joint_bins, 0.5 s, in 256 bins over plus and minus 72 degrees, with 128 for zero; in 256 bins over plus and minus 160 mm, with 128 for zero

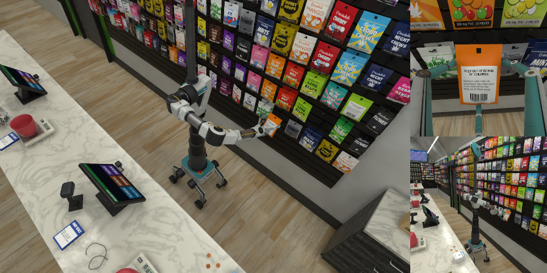R joints 97 8 -117 91 -141 -8 -5, 466 332 60, 4 93 -36, 85 -22 -48, 140, tips 0 -68 202, 61 34 202, -80 47 201. Torso joints 482. Base. Camera 983 -903 1470, -44 45 -78, 71 71 1

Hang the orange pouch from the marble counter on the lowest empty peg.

125 124 128 122 130 126 124 183 128 128 128 128 128 128 128 128 128 128 128 128 128
